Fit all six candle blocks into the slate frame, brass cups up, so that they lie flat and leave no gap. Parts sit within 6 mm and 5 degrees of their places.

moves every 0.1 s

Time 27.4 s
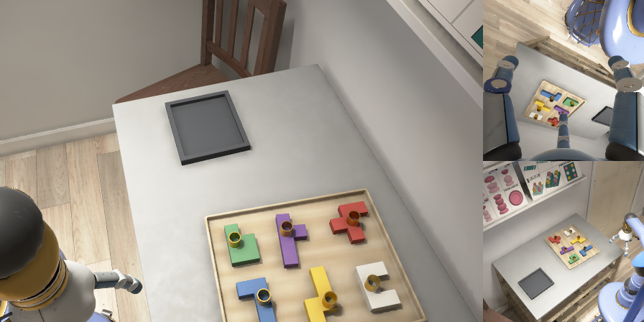C553 R448643292501600500477500597142t500418647i571541647m429541647e370566312

hold
B504502500
B513507500
B523513500
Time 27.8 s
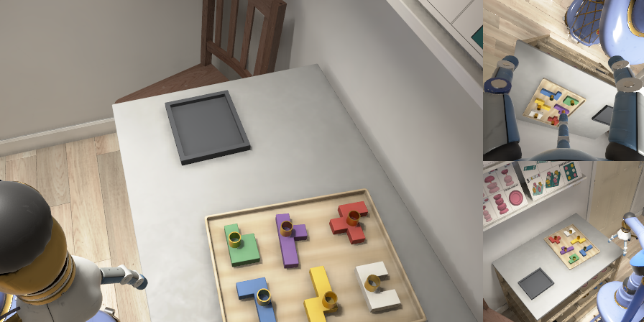C553 R449643293501600500477500597142t500418647i571541647m429541647e372566313

B530518500
B532519500
B528516500
B520511500
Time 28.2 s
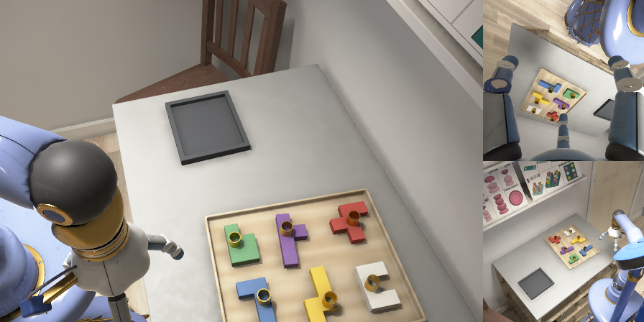C553 R462643305501600500477500597142t500418647i571541647m429541647e383566323

hold
hold
hold
hold
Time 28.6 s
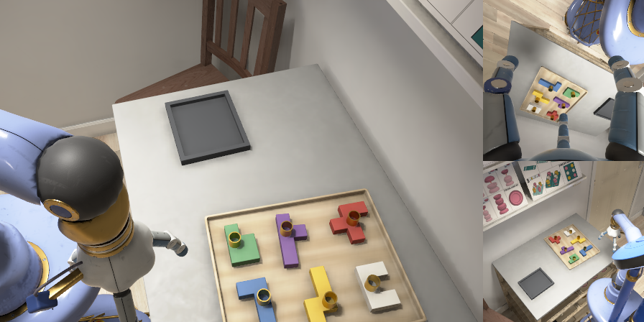C553 R462643305501600500477500597142t500418647i571541647m429541647e385566325

hold
R501500500t500502501i498499501m502499501
R502501501t500509503i488493504m512493504
R505502503t500505500i496498500m504498500
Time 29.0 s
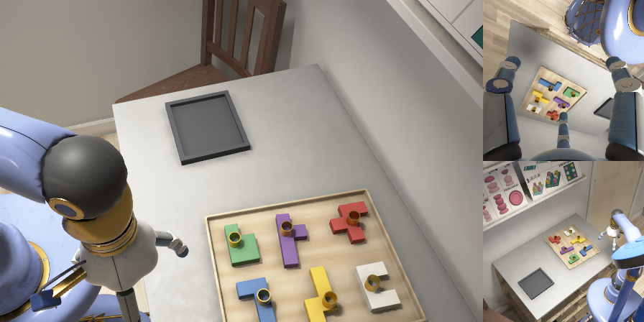C553 R463643306501600500477500597135t500423648i565538649m435538649e386566325

R507503503
R509504504t500500498i502501497m498501497
R511505505t500502499i499499499m501499499
R512506505t500503499i497498499m503498499
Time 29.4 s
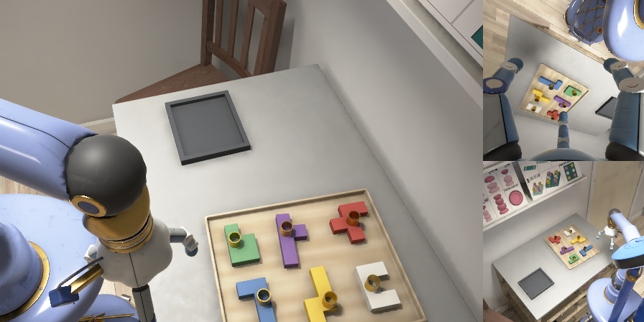C553 R467645308501600500477500597132t500425647i564537647m436537647e389566326

R514507506t500505500i496498500m504498500
R516508507t500504500i496498500m504498500
R517509508t500506500i496498500m504498500
R518510508t500505500i496498500m504498500
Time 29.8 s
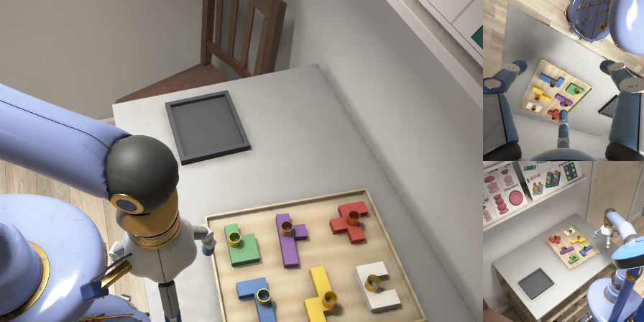C553 R474649311500600500477500597121t500432647i559534647m441534647e397566326

R519511508t500504500i496498500m504498500
R520512509t500507500i496498500m504498500
R519513510t500504500i496497500m504497500
R519514509t500507500i496497500m504497500
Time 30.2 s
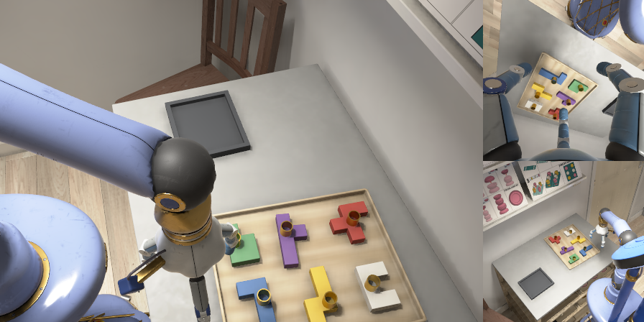C553 R483654315500600500477500597110t500438647i555532647m445532647e406567328

R520514509t500507500i496497500m504497500
R521515509i496498500m504498500
R521516509t500506500i496498500m504498500
R519518509t500505500i496498500m504498500
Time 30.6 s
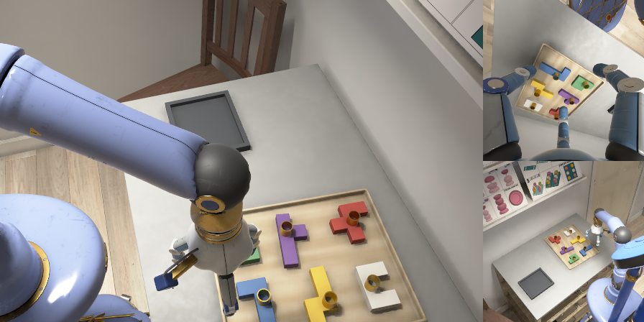C553 R492661318500600500477500597098t500446647i550529647m450529647e416569329

R519519509t500506500i494496500m506496500
R519519509i496498500m504498500
R518518508t500505500i494497500m506497500
R516519507
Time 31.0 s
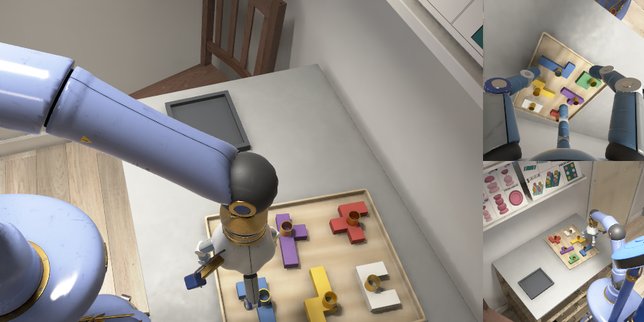C553 R500670322500600500477500597085t500452647i545526647m455526647e426573331

R515520507t500504500i494496500m506496500
R513520506t500505500m504497500
R513519505t500505500i496497500m504497500
R511519504t500505500i496498500m504498500
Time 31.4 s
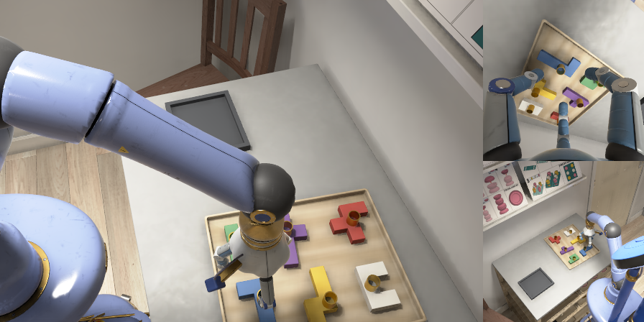C553 R505677324500600500477500597074t500457647i540523647m460523647e434577332

R509519504t500505500i496498500m506497500
R508517504t500505500i496498500
R507516504t500505500i494497500m506497500
R505514503t500505500
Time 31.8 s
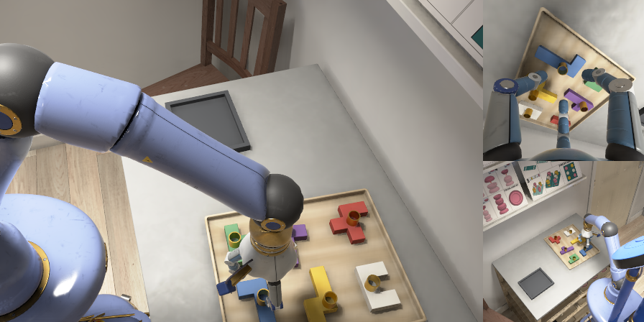C553 R509686326500600500477500597061t500463647i535520647m466520647e440580333

R503513501t500505500i494497500m504497500
R502511501t500505500m504497500
R502509501t500504500i496497500m504497500
R502505500i496497500m505498500
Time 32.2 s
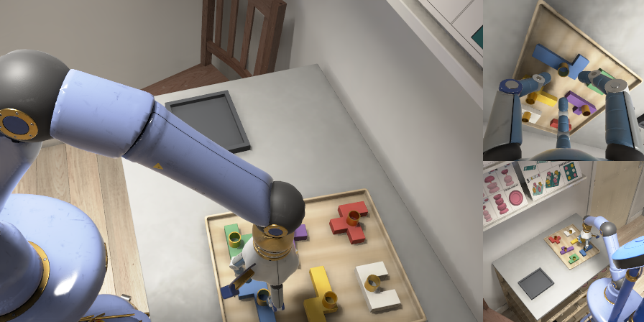C553 R510690327501600500477500597051t500469647i530517647m470517647e443583333

R501503500t500504499i495497499m505498499
R500502500t500509497i488494496m511494496
Rt500501500i498499500m502499500
Rt500497501i501501501m498501501
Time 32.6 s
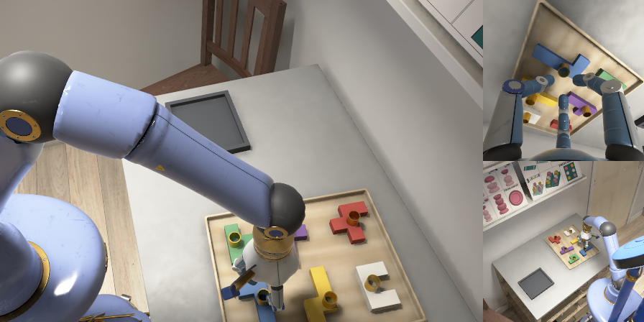C553 R510691327501600500477500597036t500474645i522513645m477513645e444583333

hold
hold
R500501500
R500503500i501500500
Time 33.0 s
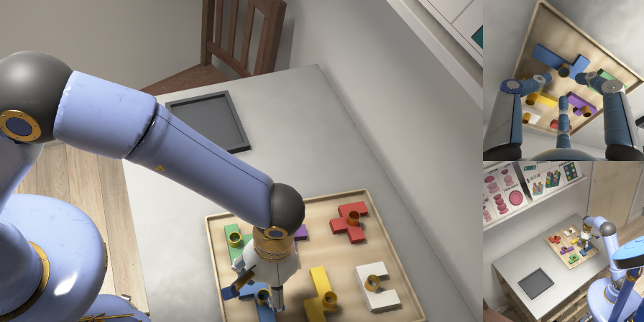C553 R510691327501600500477500597044t500470646i525515646m474515646e444583333

R499504500
R499505500
R500505500
R500505499
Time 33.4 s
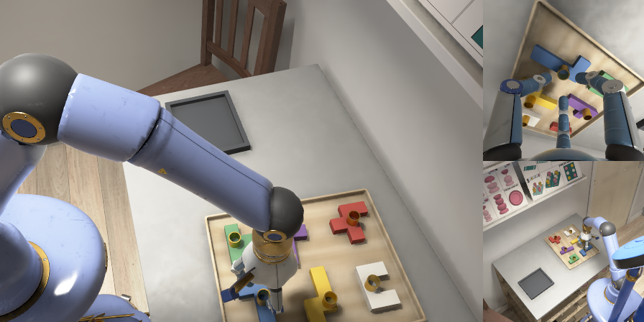C553 R510694327501600500477500597044t500470647i526515646m474515646e444584333

R500505499
R499505500
R499506500
R500506500
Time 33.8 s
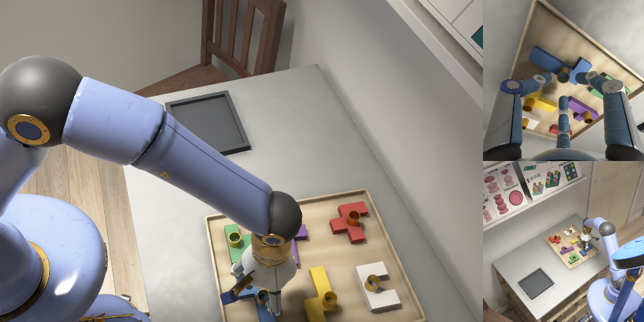C553 R510696326501600500477500597044t500470647i526515646m474515646e445585333

R500505500
R500505500
R499506500
R500506500
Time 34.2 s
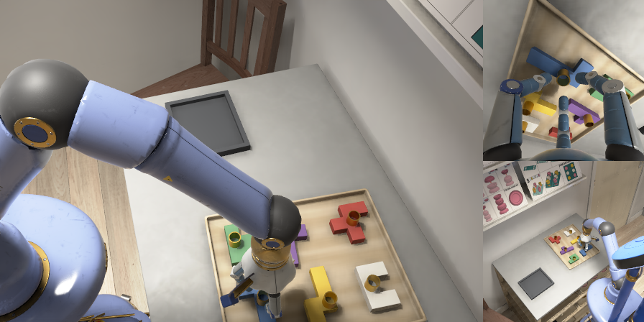C553 R510699326501600500477500597044t500470647i526515646m474515646e447586333

R500505500
R500505500
R499506500
R500506500
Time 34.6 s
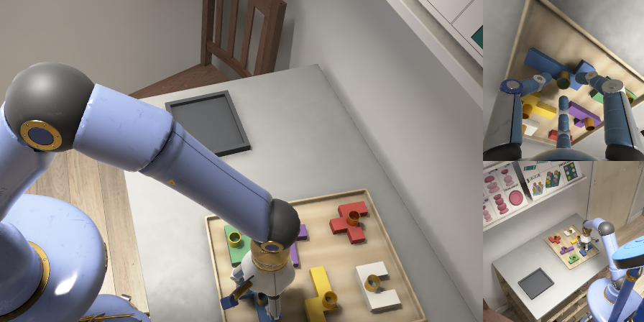C553 R510701326501600500477500597044t500470647i526515646m474515646e448586333

R500505500
R500505500
R500506500
R500506500
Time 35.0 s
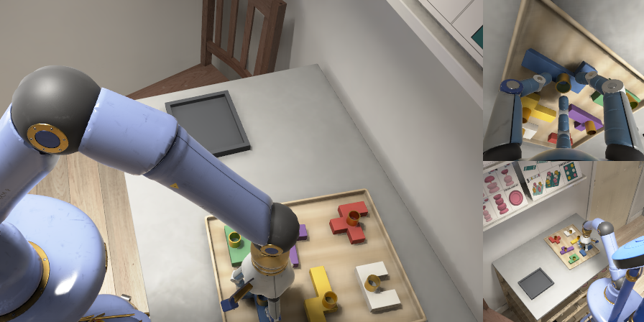C553 R510704326501600500477500597044t500470647i526515646m474515646e449588333

R499504500
R499503500
hold
hold
hold
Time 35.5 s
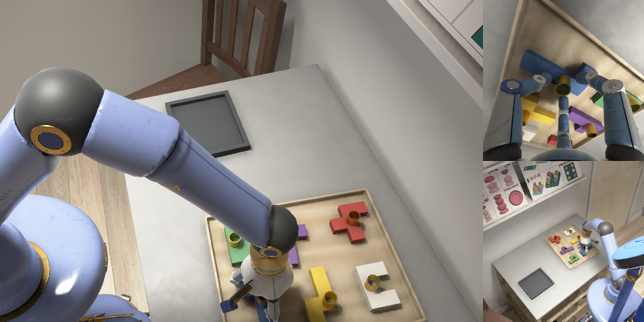C553 R510705326501600500477500597044t500470647i526515646m474515646e450588333

R500500499t500501500i499500500m501499500
Rt500505498i494497498m506496498
R500499499t500502500i498499500m501499500
Rt500504500i497498500m503498500
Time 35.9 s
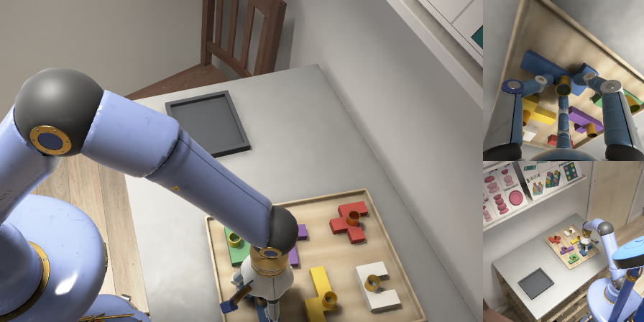C553 R510705326501600500477500597038t500473646i523513646m477513646e450588333

Ri498499501m502499501
R500500500t500502499i496498499m504498499
Rt500508497i488493495m512493495
Rt500501500i499499500m502499500
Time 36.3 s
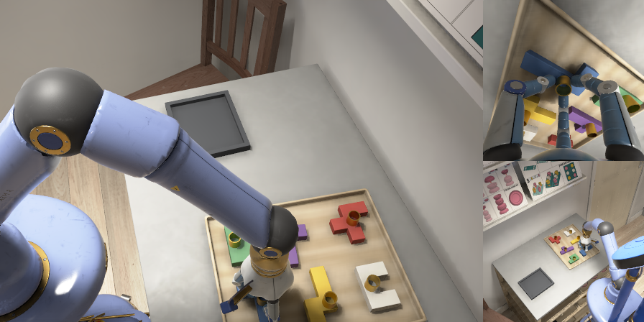C553 R510705326501600500477500597024t500479644i516510644m483510644e450588333

Rt500505499i494496498m506496498
Rt500509497i489494495m511494495
Rt500514494i483491491m516491491
hold
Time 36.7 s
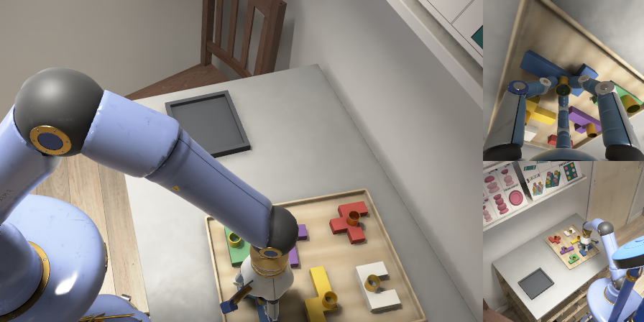C553 R510705326501600500477500597019t500481644i515509644m485508644e450588333

Rt500512495i485491492m515492492
hold
hold
R500498500
R500496500
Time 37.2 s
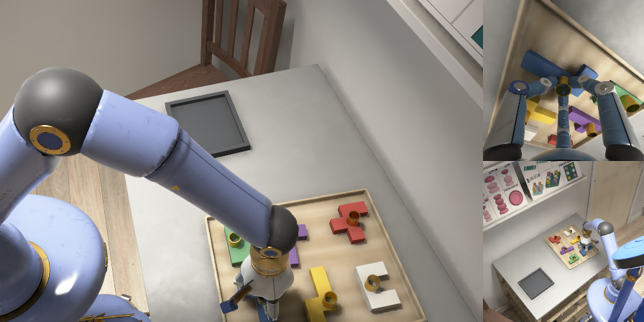C553 R510705326501600500477500597019t500481645i515509644m485508644e449588333

R500494500
R500491500
R500487500
R500484501
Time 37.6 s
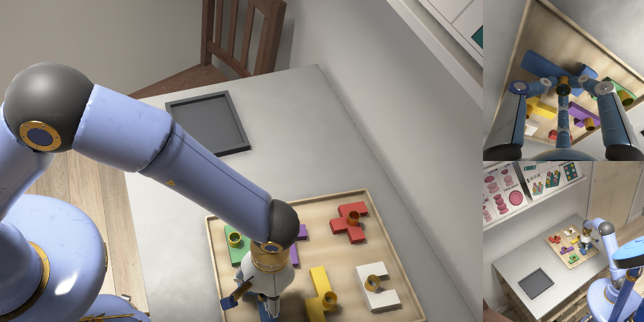C553 R510700326501600500477500597019t500481645i515509644m485508644e448586333

R500482501e492494504
R499480502
R498479505
R498478509500501500500
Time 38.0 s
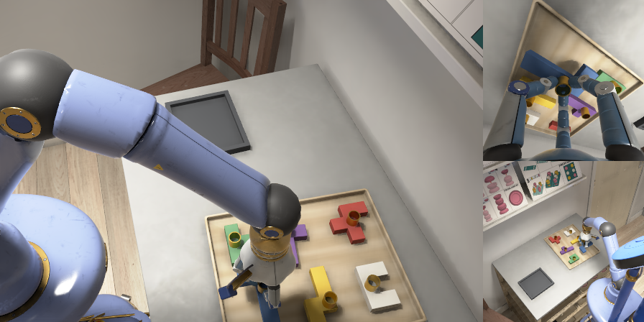C553 R509691328501600500477500597019t500481645i515509644m485508644e443583334

R497480515500503501500
R496483521500504501500
R495487526500506500500
R494489529500508500500
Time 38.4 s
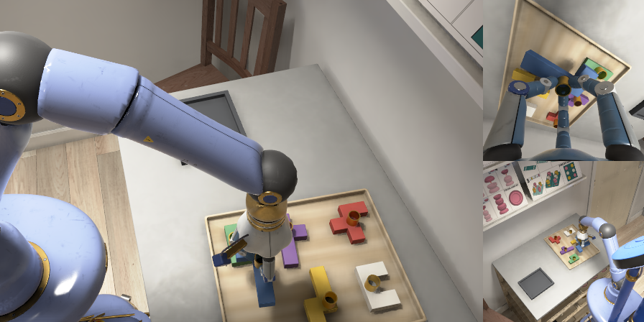C553 R508685337501600500485501599019t500481645i515509644m485508644e439580337

R493492531500510500500
R493495533500512500500
R492497535501513501500
R492498536501514501500
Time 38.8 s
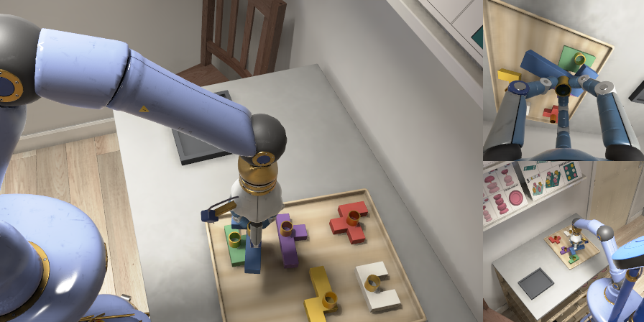C553 R505683352500600500503500600019t500481645i515509644m485508644e435579343

R492499536500515500500
R491500537500516500500i485491491m515493492
R491500537501517500500
R492501538501518500500
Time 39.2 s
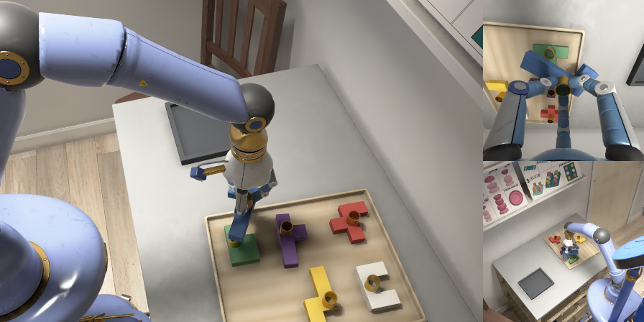C553 R501683368501600500528500596019t500481645i515508644m486508644e433579350

R492501537500518501500
R492501537500518501500e496505521
R493502537501518500500
R493502536501518500500
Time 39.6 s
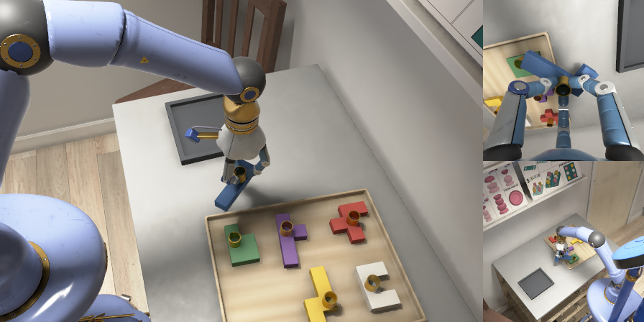C553 R498684385500600500553500585019t500481645i515508644m486508644e432581358

R493503536500518500500
R493503535500518500500
R492504535501518500500
R492503533501517500500
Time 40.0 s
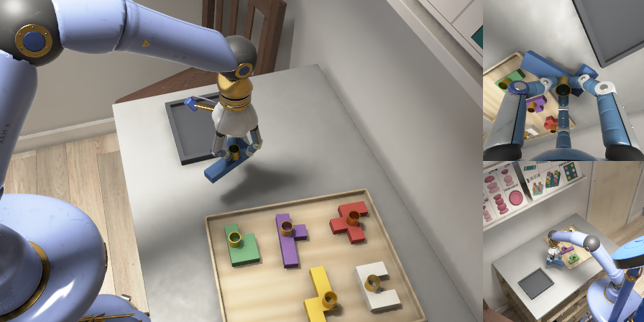C553 R495685400499600500574501568019t500481645i515508644m486508644e431585366

R493504531500516500500
R493505531500515500500
R493505529501513500500t500512494i484491491m514493493
R494506528501513500500
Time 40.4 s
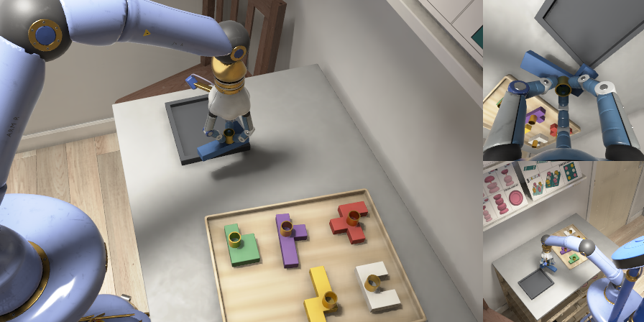C553 R492687413499600500587501550019t500481645i515509644m485508644e430589374

R494507525501511500500
R495508523501509500500
R495509520500508500500
R497511516500506500500
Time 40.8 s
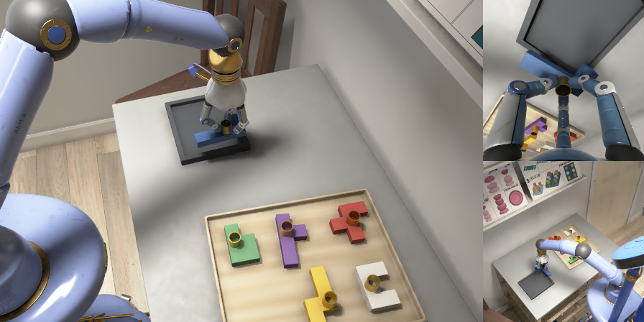C553 R490691423499600500593501537019t500482644i515509644m485509644e430594380

R498513512501504500500
R499513508501502500500
R499512504
R499510501
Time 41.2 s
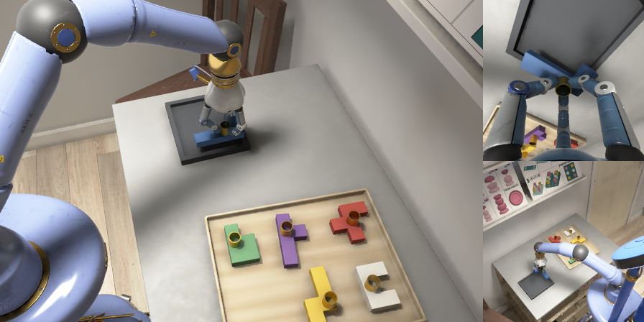C553 R490697426499600501594501535019t500482644i515509644m485509644e431598383

R500507500e498503504
R500504499
hold
hold
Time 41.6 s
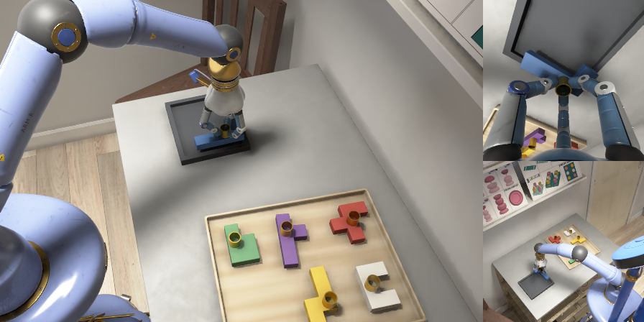C553 R490699426499600501594501535019t500482644i515509644m485509644e431599384

R500499500
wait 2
R500500500500501499500
R499500500
R499501501500501499500
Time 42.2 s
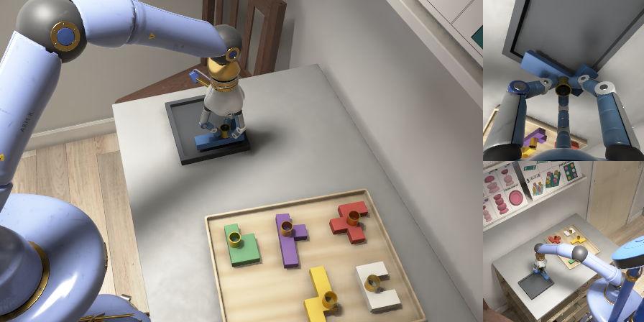C553 R490699426500600501594500534019t500482644i515509644m485509644e430599384

R499502501
R499502501
R500503500
R500503500
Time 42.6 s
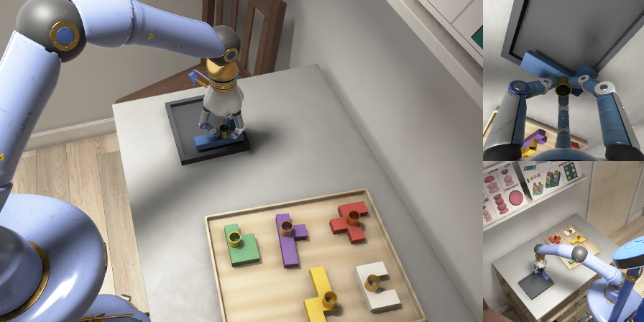C553 R490700426500600501594500534019t500482644i515509644m485509644e430599385

R500504500
R500504500499500499500
R500504499
R500504500500500500500
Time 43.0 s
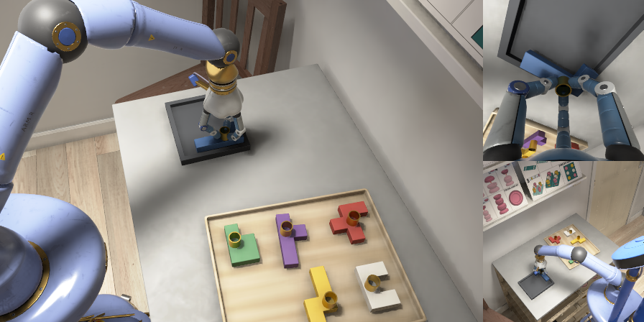C553 R490702426501600500594499534019t500482644i515509644m485509644e430600385

R500504500m515494493
R500503500
R500503500
R500502499
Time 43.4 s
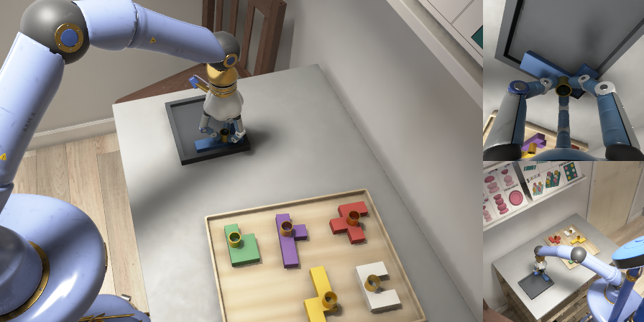C553 R490704427501600500594499534019t500482644i515509644m485509645e431601386

R500502499
hold
R500501500
hold
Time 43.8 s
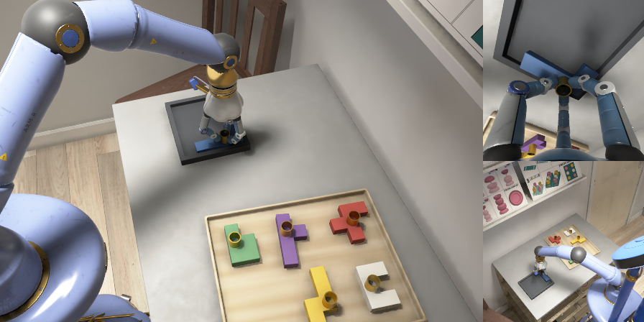C553 R490704426501600500594499534019t500482644i515509644m486509644e431601386

hold
R500500500500501500500
R500500500500502500500
Rt500511495m515493492
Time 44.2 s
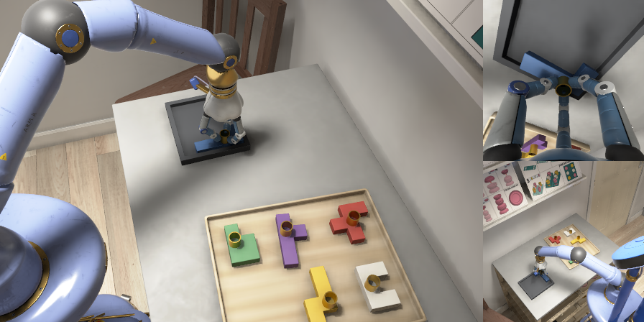C553 R490704426501600500595499532019t500482644i515509644m486509644e431601386

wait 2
Rt500506498i492495496m508496497
Rt500501500i499500500m501500500
Rt500499500i501500500m499500500
Rt500499500i501501500m499501500
Rt500498500i501501500m498501500
Rt500497500i502501500m498501500
Rt500493500i506504500m493504500
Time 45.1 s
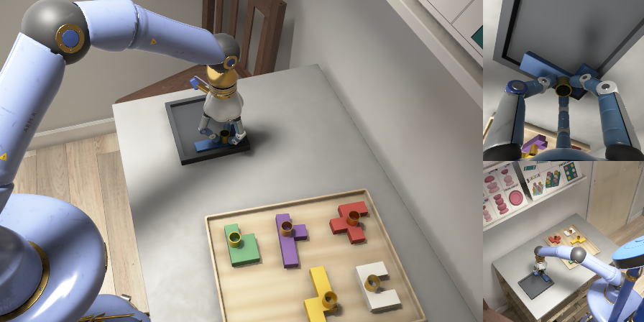C553 R490704426501600500595499532026t500478645i518510645m483511645e431601386

Rt500494501i507504501m493504501
Rt500495501
Rm496502501
Ri502501501
hold
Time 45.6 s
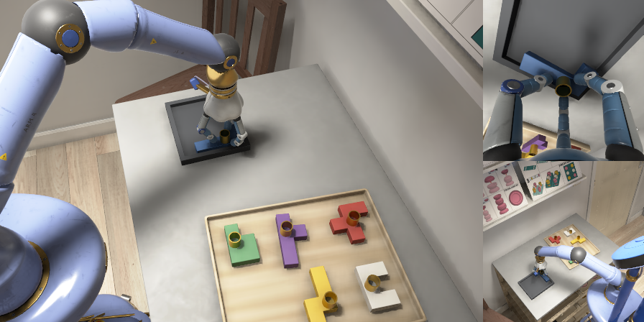C553 R490704426501600500595499532041t500472646i525514646m475515646e431601386

hold
R501499499
R501497500
R500494500
R500492500
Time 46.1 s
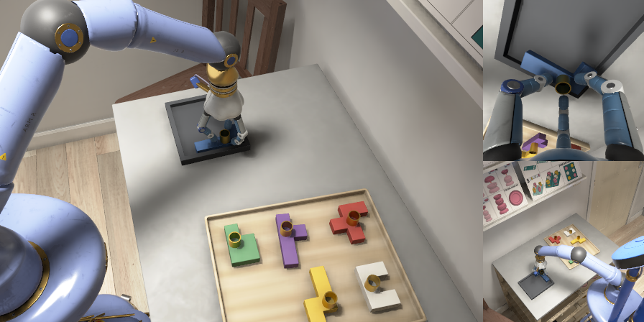C553 R490703426501600500595499532041t500472646i525514646m475515646e431601386

R500489500
R500487500
R500486498
R502485497
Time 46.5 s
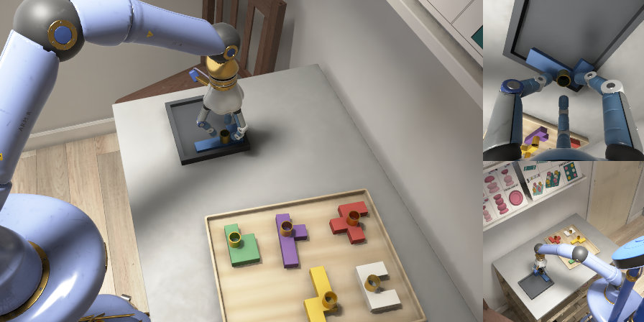C553 R490697426501600500595499532041t500472646i525514646m475515646e430598384

R504484494500498500500
R506485489500496500500
R508487485500494500500
R510490482500492500500
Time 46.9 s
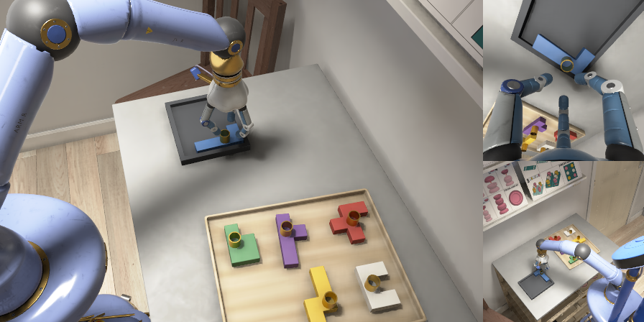C553 R492692422501600500593499537041t500472646i525514646m475515646e430595380

R511493480500490500500
R511494478499489500500
R512496477499488500500
R513497476500486500500
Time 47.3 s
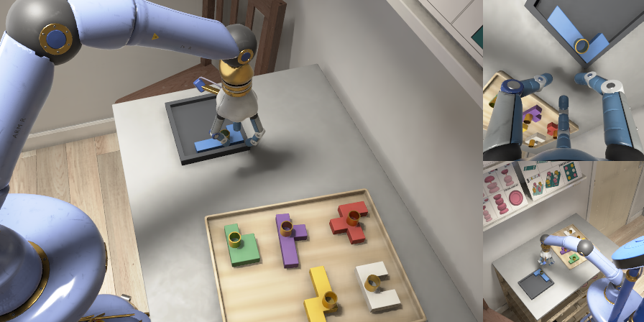C553 R497689412501600500585499552041t500472646i525514646m475515646e433592375

R514497476500485500500
R514497475499484500500
R514498474499484500500
R514499473500483500500
